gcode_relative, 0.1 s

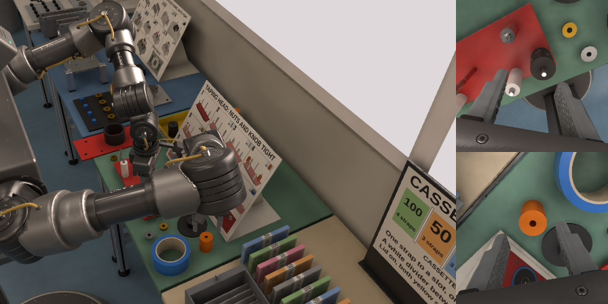R 493 -223 94, 0 0 -100, -87 50 0, 52. L 406 -31 131, 0 0 -100, -62 -78 0, 52. Camera 105 -903 1064, 40 63 -66, 87 -49 6

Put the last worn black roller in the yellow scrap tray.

T2 G91 G1 X-1.8 Y-1.8 Z-3.1
